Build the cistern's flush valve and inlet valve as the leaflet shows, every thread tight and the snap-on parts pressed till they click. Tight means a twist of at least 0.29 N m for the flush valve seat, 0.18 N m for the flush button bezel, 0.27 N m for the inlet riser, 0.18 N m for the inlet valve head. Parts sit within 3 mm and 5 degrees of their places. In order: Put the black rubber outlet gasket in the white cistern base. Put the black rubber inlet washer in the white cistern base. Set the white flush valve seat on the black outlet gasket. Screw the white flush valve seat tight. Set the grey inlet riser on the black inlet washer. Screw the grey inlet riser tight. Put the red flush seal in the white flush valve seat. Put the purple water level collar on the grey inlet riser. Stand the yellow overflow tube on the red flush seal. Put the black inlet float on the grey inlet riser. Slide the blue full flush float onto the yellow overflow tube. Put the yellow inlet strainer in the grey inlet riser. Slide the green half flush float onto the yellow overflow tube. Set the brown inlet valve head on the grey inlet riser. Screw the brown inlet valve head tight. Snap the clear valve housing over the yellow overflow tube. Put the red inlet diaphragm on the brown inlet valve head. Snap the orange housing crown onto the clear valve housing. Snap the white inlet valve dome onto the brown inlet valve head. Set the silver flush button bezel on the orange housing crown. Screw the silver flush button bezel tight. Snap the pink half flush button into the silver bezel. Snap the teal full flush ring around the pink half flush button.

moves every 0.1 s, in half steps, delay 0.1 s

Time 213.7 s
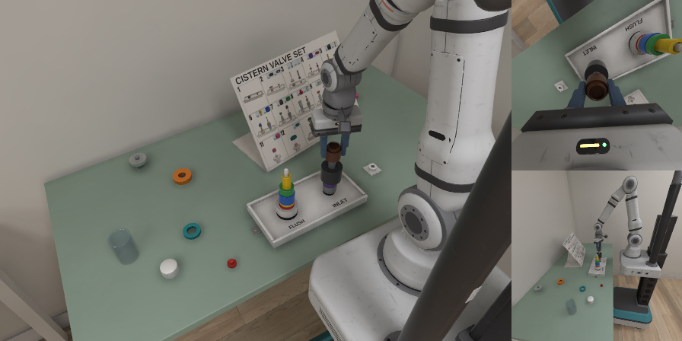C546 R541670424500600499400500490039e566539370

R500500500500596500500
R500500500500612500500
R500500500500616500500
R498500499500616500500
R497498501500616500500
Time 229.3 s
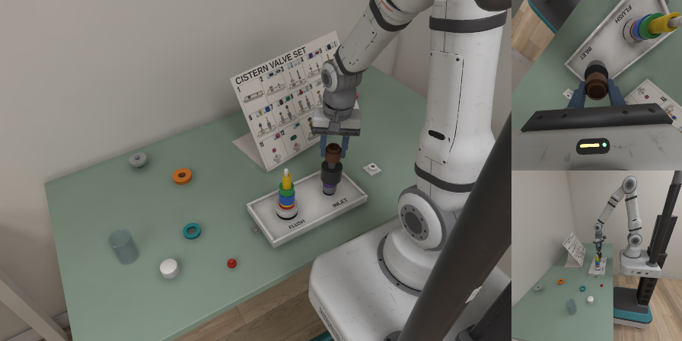C546 R541670424499600498403500525039e565539370

R500500500500616500500
R498500499500616500500
R498500499500616500500
R498500499500616500500
R497500501500616500500
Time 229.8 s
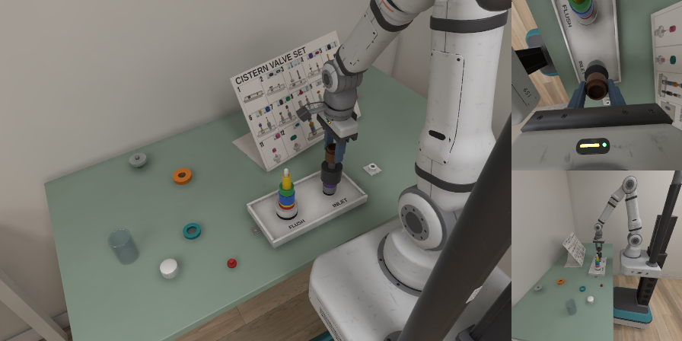C546 R543670424498600500471500596039e565539370

R497500501500616500500
R497500501500618500500
R497500501500616500500
R497500503500600500500
R497500503500580500500
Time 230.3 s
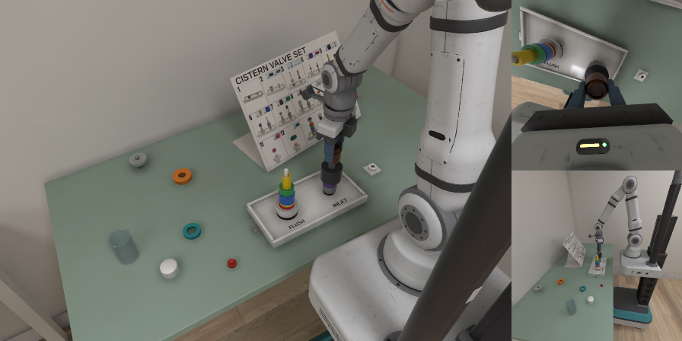C546 R543670423499600501566500575039e565539370

R499500504500560500500
R499500504500548500500
R499500504500538500500
R499500504500532500500
R500500500500522500500
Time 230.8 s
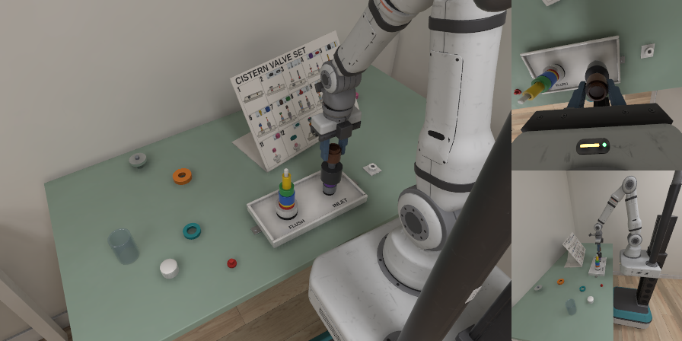C546 R543671423500600501592500539039e565539370

R500500500
hold
hold
R500500500500502500514
R500500500500502500513
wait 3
